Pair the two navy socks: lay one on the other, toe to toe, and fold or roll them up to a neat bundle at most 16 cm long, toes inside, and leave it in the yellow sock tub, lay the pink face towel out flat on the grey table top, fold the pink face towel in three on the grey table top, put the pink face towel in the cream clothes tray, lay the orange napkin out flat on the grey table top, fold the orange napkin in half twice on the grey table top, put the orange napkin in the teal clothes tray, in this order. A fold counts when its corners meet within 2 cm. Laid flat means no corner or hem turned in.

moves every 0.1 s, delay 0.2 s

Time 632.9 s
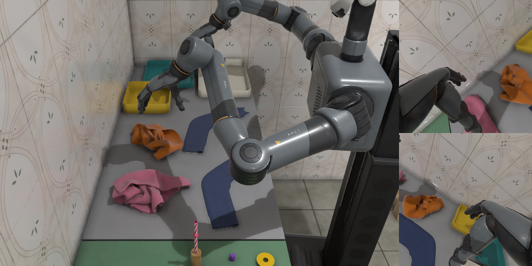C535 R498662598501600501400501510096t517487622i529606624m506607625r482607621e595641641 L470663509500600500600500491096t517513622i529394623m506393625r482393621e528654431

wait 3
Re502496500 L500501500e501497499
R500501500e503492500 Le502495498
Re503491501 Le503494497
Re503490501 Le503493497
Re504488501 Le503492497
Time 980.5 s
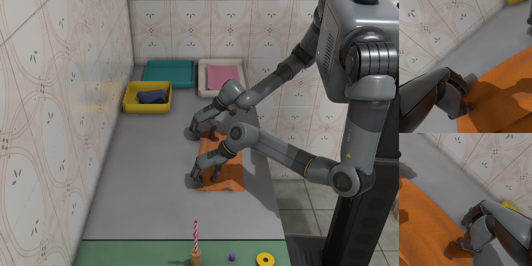C535 R502728560500600501400500497036t517520624i526573624m506573625r485573621e602664609 L505728499499600500600501503017t517466622i525433624m506432624r486434621e597673439

R504503501t499488499 L504502500t500518502i501489501m500490501r499488499
R504502501 L503503500t500516501i501489501m500491501r499492500
R504502500 L503503500t500514500i501493500m500494500
R503502500t500498500 L503503500t500512500i500498500m500498500
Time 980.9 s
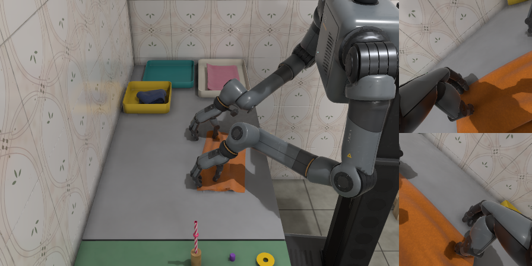C535 R504728560500600501400500497054t516508623i526579624m506579625r485579621e603664609 L506728499499600500600501503043t517481623i526421625m506421625r485422621e598673439

Rt500500501 Lt500510500i500501500m500499500
Rt501502501
Rt501503501 Lm500501500
Rt501504500 Lt500502501
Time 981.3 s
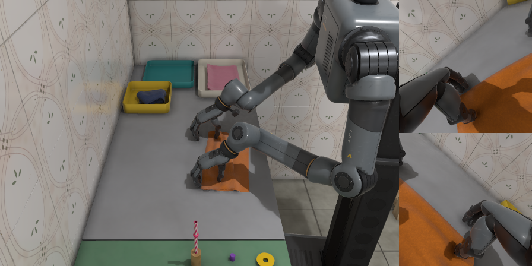C535 R504728560500600501400500497054t516509623i526579624m506579625r485579621e604664609 L507728499499600500600501503053t517490623i527420625m506420625r485421621e598673439

R500502501t501504500 L501502500t500501501
R501499501500501500500t501505500 L502499499499501500500t500500501
R502496501t501505500 L502497499t500499500
R502493501500501500500 L502495499500502500500t500498500
R502493501500501500500t500501500 L502494500t500496500
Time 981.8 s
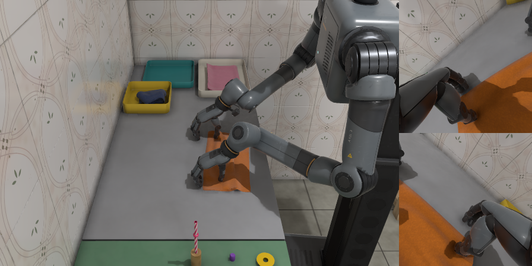C535 R505727560500600501400500498048t517514624i526579624m506579625r485579621e604664609 L507727499500600500600500502052t517490624i526421625m506421625r485421621e598673438

R501496500
Lt500497500
hold
hold
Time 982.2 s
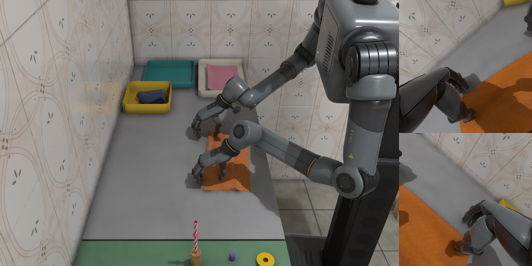C535 R505725560500600501400500499048t517515624i526579624m506579625r485579621e605664610 L508726498500600500600500501049t517487624i526421625m506421625r485421621e599673437

R504499501500501499500t500504500i500496500m500496500r500496500 L500500499500501499500t500496500i500504500m500504500r500504500
R509498503500503499500t500505500i500495500m500495500r500495500 L501499498500502499500t500495500i500505500m500505500r500505500
R513499504500503500500t500501500i500499500m500499500 L501499498500502500500
R514499504500503500500t500506500i500497500m500499500 L502499498500502500500t500494499i500503500m500501500
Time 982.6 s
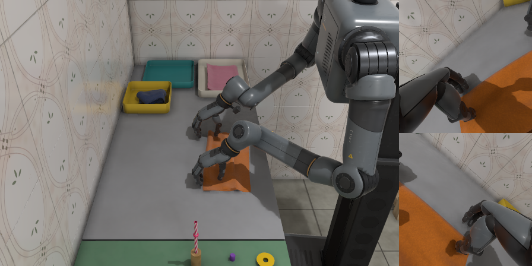C535 R507725561501600501400501501042t517517624i526576624m506576625r485576621e606664610 L508726498501600500600499500043t517483624i526424625m506424625r485424621e598673437

R512499504500504500500t500501500i500498500m500499500 L502499498500502500500t500499500i500501500m500501500
R511500503500504500500t500504500 L501500498500502500500
R509501502500503500500t500499500 L501501497500502500500t500501500
R506503501500502500500 L501502497500502500500
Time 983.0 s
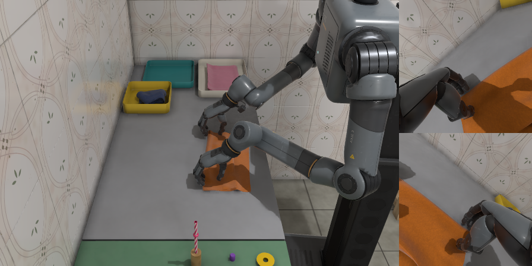C535 R512725562501600501400501506037t517520624i526574624m506575625r485574621e612664610 L509726497500600500600500497038t517480624i526426625m506426624r485426621e599672435

R505506501 L501504498
R503508500 L500506499
R501506500 L500504500
hold
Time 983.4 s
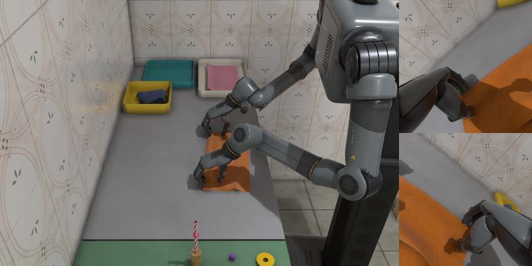C535 R514727563501600501400501508038t517520624i526574624m506574625r485574621e614664609 L509727496500600500600500495038t517480624i526426625m506426624r485426621e599672434

R500500500
hold
L500501500
R500501500 L500502500
R500503500 L500502500
R500503500 L500503500
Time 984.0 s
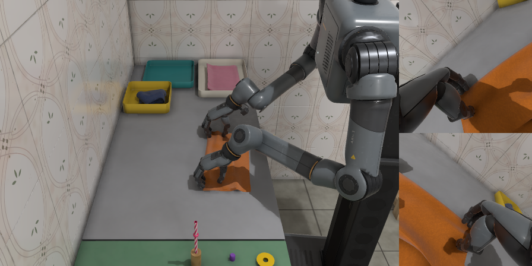C535 R515728563501600501400501508038t517519624i526574624m506574625r485574621e614664609 L509728496500600500600500495038t517480624i526426625m506426624r485426621e599672434

R500503500
R500504500
R500504500500501499500 L500503500
hold
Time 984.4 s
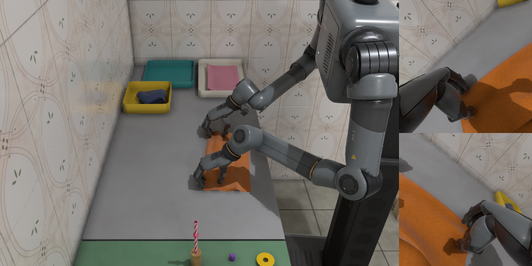C535 R514728563501600500400501508038t517519624i526574624m506574624r485574621e614664609 L509728496500600500600500495038t517481623i526426625m506426624r485426621e599672434

hold
hold
Rt500505500i500496500m500496500r500494500 Lt500495500i500505500m500505500r500505500
hold
Ri500496500m500496500 L500504500i500505500m500505500r500505500
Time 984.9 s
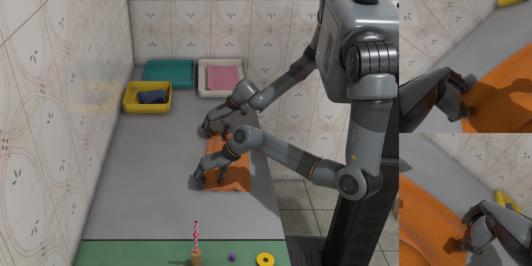C535 R514728563501600501400501509037t516520624i526573624m506573624r485573621e614664609 L509728496500600500600500495037t516480623i526427625m506427624r485427621e599672434

Rt501501500i500501500m500501500r500497500 Lt501496500m500501500r500505500
Rt502512498i500495499m500498500r500497500 Lt502485497i499508498m500504499r500505500
Rt503522494i499489497m500495498 Lt503476493i499513496m500506498r500505500
Rt503526493i499487497m500493499 Lt502480494i499511497
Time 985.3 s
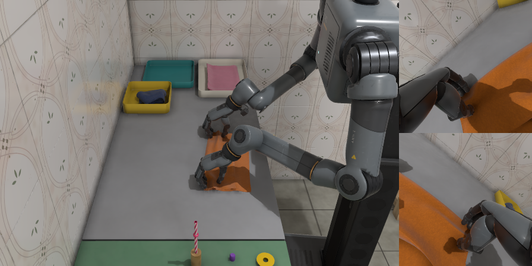C535 R515728563502600500400501509026t517526623i525568624m506570624r486567621e614664609 L509728497500600500600500495021t517471623i525435624m506432624r486434621e599672434

Rt501516495m500494499r500497500 Lt501493498i500504499r500503500
Rt500503500i500497500r500496500 Lt499505502i500499501m500501501r500503500
Rt500500501i500497500m500497501r500495500 Lt499504502r500503500
Rt501509497i499491498m500495500 Lt500494498i500505499m500504500r500503500
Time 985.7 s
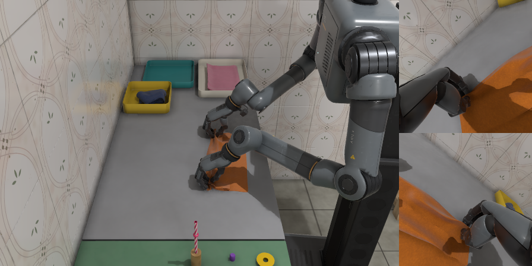C535 R514729563501600500400501509002t518543619i525560622m506563622r486564621e614664609 L509728497500600500600500495003t518459619i525442622m506437622r486438621e599672434

R500503501t501512495i499490497m500494499r500497500 L500503500t502485495i499509498m500506499
R500504501t501511496r500497500 L500504500r500502500
R501504500t501508497i499492498m500496499r500497500 Lt501490496m500504499r500503500
Rt500506499i499493499m500497500 Lt501493498i500506499m500502500r500503500
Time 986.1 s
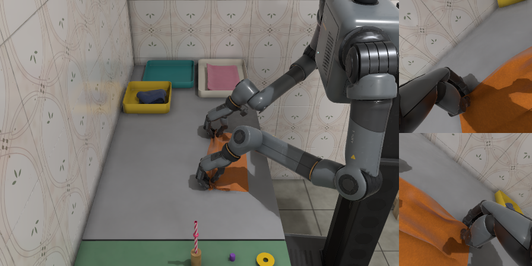C535 R514728563501600500400501509000t518543619i525559623m506560623r486560621e614664609 L509728497500600500600500495000t518457619i524444622m506442622r486441621e599672435

Rt500503500i500494499r500497499 Lt501497499i500504499m500501501r500503500
Rt500501500i500496499m500498500 Lt500500501i500502500m500499502
Rt500499500i500497499r500497500 Lt500502501i500501500r500502500
Rt499497501i500498500m500499500r500498500 L501504499t500504502i500500501
Rt499496502i500499500m500500501 Lt500504502i500499501r500502500
Rt499496502i500500501 Lt500504502m500498501
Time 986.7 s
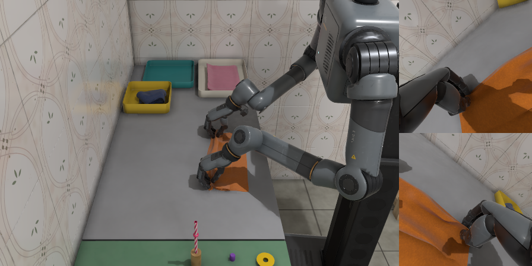C535 R514728563501600500400501509002t518540621i524557624m506559623r487555621e614665609 L509728497500600500600500495000t517460621i524444623m506443623r487445621e599672435

Rt499496502i500501501m500501501
Rt500499500i500499500m500500501r500499500 Lt500502501i500500501m500499501
Rt501509497i500494498m500497499r500498500 Lt501493498i500505499m500502500r500501500
R501505501t502519492i499488495m500494497 Lt502483493i499510496m500506498
R501504501t503524489i499486494m500493497 L501504499t503477489i499514494m500508497r500502500
Lt503477489
hold
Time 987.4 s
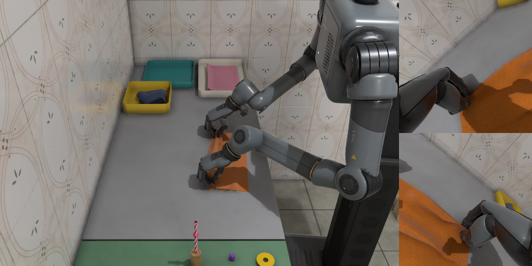C535 R514728563501600500400501509000t517541621i524556624m506557623r487554621e614664609 L509728497500600500600500495000t517458621i524445624m506446623r487447621e599672434

Ri499486494 Li499514494
R501504501m500493498r500499500 Li499515494m500506498r500501500
hold
Rt503523490i499485494m500493497
Lt503477489
Rr500499500 Lr500501500
Ri499484494m500493497 Li499515493m500506497
Rt503523489
Rr500499500
R501504501t503524489
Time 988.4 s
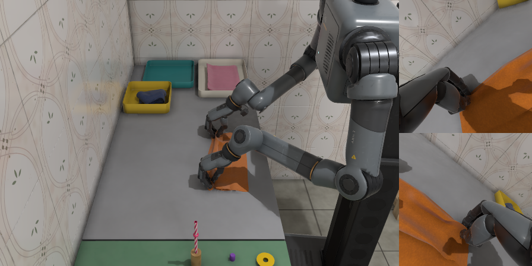C535 R514728563501600500400501509000t517541622i524557624m506556624r487552621e614664609 L509728497500600500600500495000t517458621i524445624m506446623r487450621e599672434

R502499501i499484493 L502498499
R503492502m500492497 L503491499499501499500
R504482502501499500500i499483493r500499499 L506482499500502500500
R507475502501499501500 L510475499500502500500
R512473501500499502500t503525488r500499500 L513473498500501501500
R515474500500499503500r500499500 L515474499500500503500
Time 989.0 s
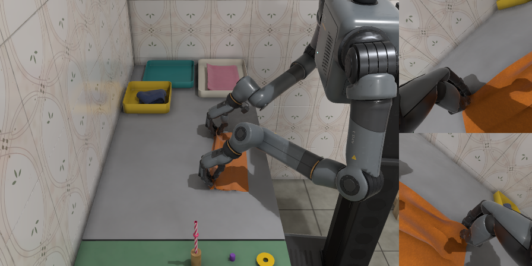C535 R516723563501600501400501508000t517541622i524557625m506556624r487552621e616663611 L511723496500600500600500493000t517458621i524445624m506446623r487450621e601671432

R515475500500499503500 L516475499500499503500
R513475500501500503500e513490509 L514474500500499503500
R509474501501499503500 L511474501500499502500
R504475502 L507474503500498502500e502500499
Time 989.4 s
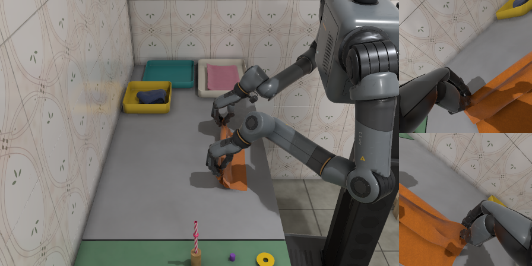C535 R522710563496600501400496507000t517541622i524557625m506556624r487551621e623659615 L518710496496600500600504494000t517458621i524445624m506446623r487450621e607670430

R500473504500498501500 L505473504500498502500
R498473505500498501500 L504473505500498501500
R498478504500498501500m500492496 L502477505
R498483503 L501483504500499500500
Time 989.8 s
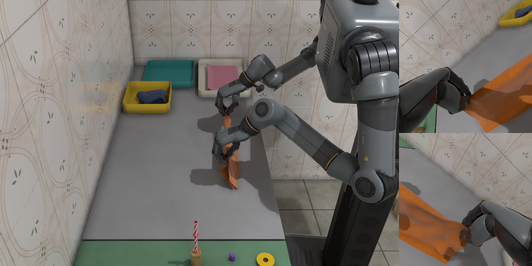C535 R523700564493600501400493504000t517541622i524557625m506556624r487551621e623655618 L520700497493600500600507496000t517458621i524445624m506446623r487450621e608670431

R498491501
R499497500 L500498500
L500500499499500500500
hold
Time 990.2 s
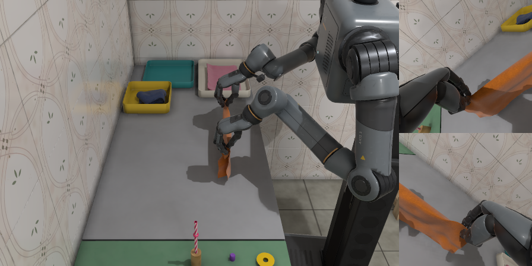C535 R522694566493600501400493503000t517541622i524557625m506555624r487551621e623654620 L521694499493600500600507497000t517458621i524445624m506446623r487450621e607671433

R500500500
hold
hold
hold
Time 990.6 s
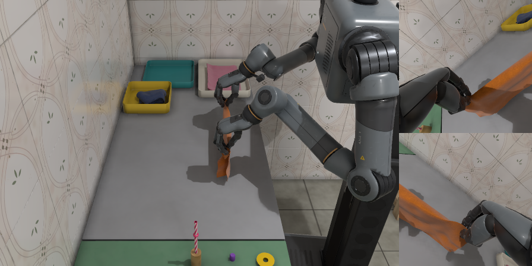C535 R522694566493600501400493503000t517541622i524557625m506555624r487551621e622654620 L521694498493600500600507497000t517458621i524445624m506446623r487450621e607671433

hold
hold
hold
hold
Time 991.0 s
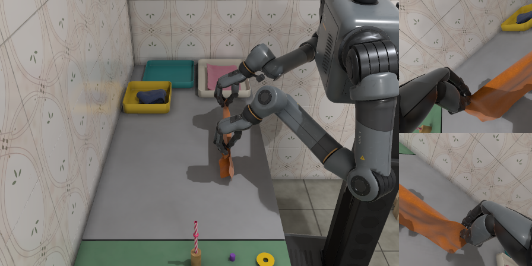C535 R522694566493600501400493503000t517541622i524557625m506555624r487551621e622654620 L521694498493600500600507497000t517458621i524445624m506446623r487450621e607671433

hold
hold
hold
hold
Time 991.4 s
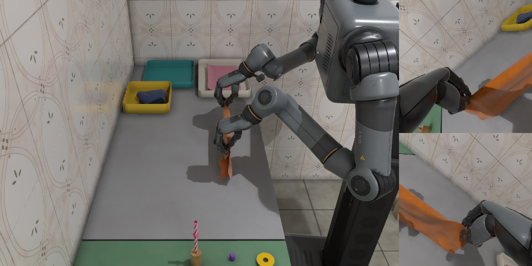C535 R522694566493600501400493503000t517541622i524557625m506555624r487551621e622654620 L521694498493600500600507497000t517458621i524445624m506446623r487450621e607671433

hold
hold
hold
hold
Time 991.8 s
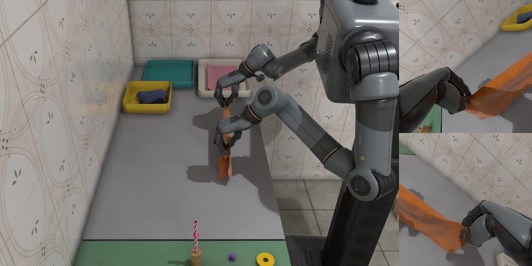C535 R522694566493600501400493503000t517541622i524557625m506555624r487551621e622654620 L521694498493600500600507497000t517458621i524445624m506446623r487450621e607671433

hold
hold
hold
hold
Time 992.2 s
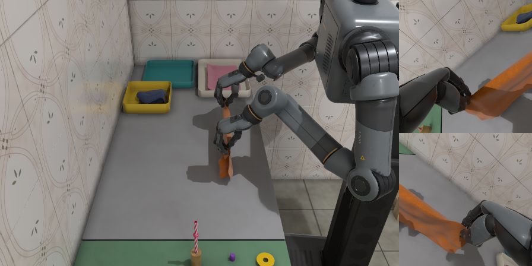C535 R522694566493600501400493503000t517541622i524557625m506555624r487551621e622654620 L521694498493600500600507497000t517458621i524445624m506446623r487450621e607671433

hold
hold
hold
hold
hold
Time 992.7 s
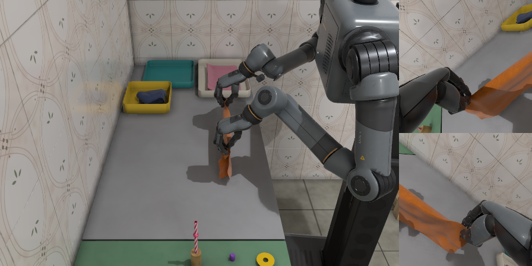C535 R522694566493600501400493503000t517541622i524557625m506555624r487551621e622654620 L521694498493600500600507497000t517458621i524445624m506446623r487450621e607671433

hold
R497501501 L498502501
R495503501 L495504502501500501500
R491506501500499501500 L492506502
R489509501 L490507502500500502500
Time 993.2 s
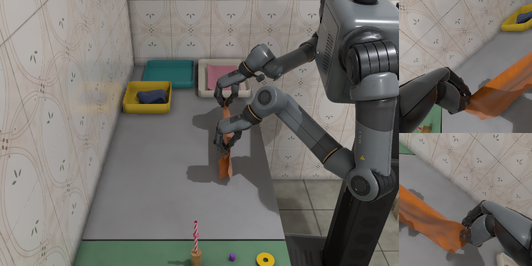C535 R521694566493600501400493503000t517541622i524557625m506555624r487551621e622654620 L520694499493600500600507497000t517458621i524445624m506446623r487450621e606671433

R486510502500500502500 L488509503500500502500
R485512503 L487511504501500502500
R486513503500500502500 L487513504501500502500
R486513503500500502500 L487514503500500503500
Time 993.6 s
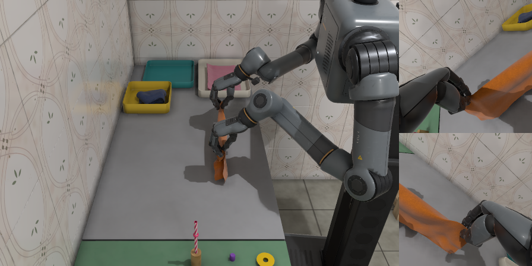C535 R516698566491600501400491503000t517541622i524557625m506555624r487551621e619656618 L515698500490600500599510497000t517458621i524445624m506446623r487450621e604672434

R486513503500500503500 L487514503500499503500
R487514503500500503500 L487514502
R487514503500499503500 L487514502500500502500
R487514503 L487514502501500503500
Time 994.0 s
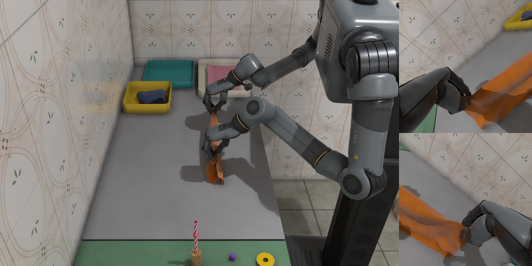C535 R509705568487599501401487502000t517541622i524557625m506555624r487551621e616659616 L509705501487599500599513498000t517458621i524445624m506446623r487450621e601672436

R487514503500500502500e492503497 L488514502501500503500
R487514502500500503500 L487513502500500503500
R486513503500500504500 L487513503500500503500e490501502
R486512503500500504500 L487512503500499504500
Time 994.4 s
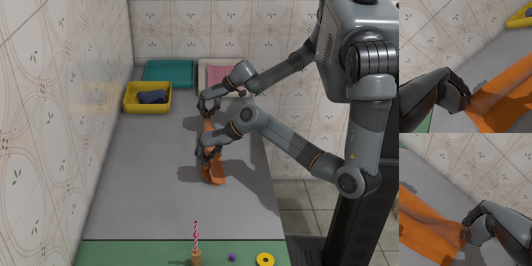C535 R504710569485599501401485502000t517541622i524557625m506555624r487551621e613660614 L504710502484599501599516498000t517458621i524445624m506446623r487450621e598673437

R485511503500500505500 L486512502500499505500
R485511503500499505500 L486511503500500505500
R485511502500499505500 L486511503500500505500
R484510502500500505500 L485510503501500505500
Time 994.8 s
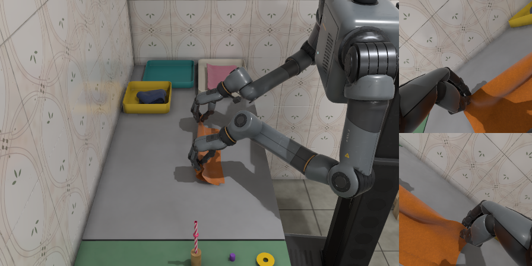C535 R497716570478597501403478501000t517541622i524557625m506555624r487551621e611663611 L497716503477597500597523499000t517458621i524445624m506446623r487450621e595673439

R484510502500500506500 L485510502501500505500
R484510503500500506500 L486511501500500506500
R486509502500500506500 L487510501500500506500
R488508502500500506500 L488507502501500506500
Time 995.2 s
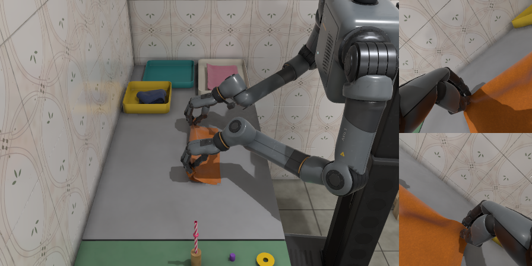C535 R490720571471596501404471501000t517541622i524557625m506555624r487551621e609666606 L491720504471596501596529499000t517458621i524445624m506446623r487450621e592674441

R491506501500500505500 L491505502501500505500
R494504500500500503500 L494504500500500503500
hold
hold
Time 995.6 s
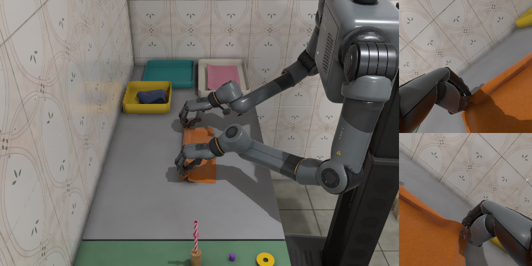C535 R485723571464593501407464500000t517541622i524557625m506555624r487551621e608669600 L486723505463593501593537499000t516458621i524445624m506446623r487450621e590674443

hold
hold
hold
R499502500500500498500 L498502501500500498500
R498504500500500496500 L496504501500500496500
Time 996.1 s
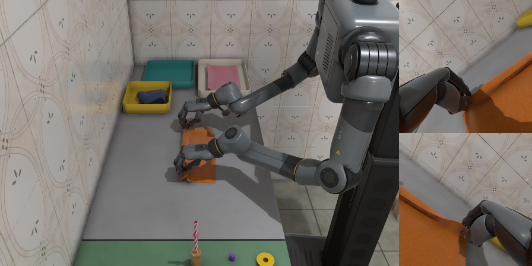C535 R485723571464593501407464501000t517541622i524557625m506555624r487551621e608669600 L486723505463593501593537499000t516458621i524445624m506446623r487450621e590674443

R497504501500500493500 L495506501500500493500
R498505501500500491500 L496506501499499490500
R498504500500500490500 L497505501499499489500
R499503500500500489500 L498503500500500490500e488498502
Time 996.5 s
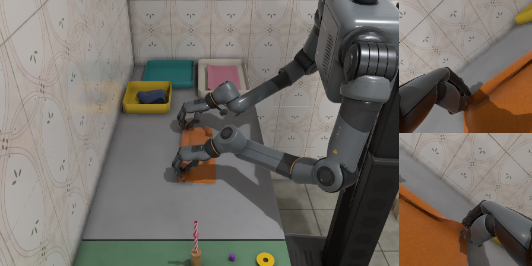C535 R484725572472596501404472501000t517541622i524557625m506555624r487551621e603667604 L484726505472596500596528500000t516458621i524445624m506446623r487450621e587674445

R500502500500500489500 L500502499500500490500
R500502500500500489500e482490511 L500501499500500490500
R499502500500500489500 L500501500500500489500
R498501501500500489500 L499502501499500489500
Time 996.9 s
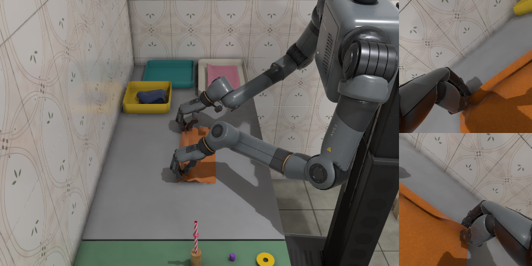C535 R485727572490599501401490501000t517541622i524557625m506556624r487551621e595663608 L484727505489599501599511500000t516458621i524445624m506446623r487450621e582673446

R498501501500500489500 L498502500499500489500
R498502500500500489500 L497502500500500490500
R498502500500500491500 L498501500500500492500
R499501500500500494500 L499500500500501494500
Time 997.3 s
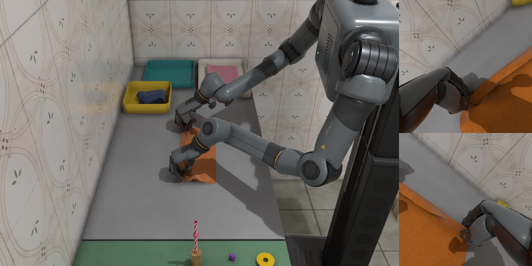C535 R484727572504600501400504501000t517541622i524557625m506556624r487551621e587660610 L484728505503600500600497500000t516457621i524445624m506446623r487450621e577673448

R499499500500500497500
R500499500 L500500500499500499500
hold
hold
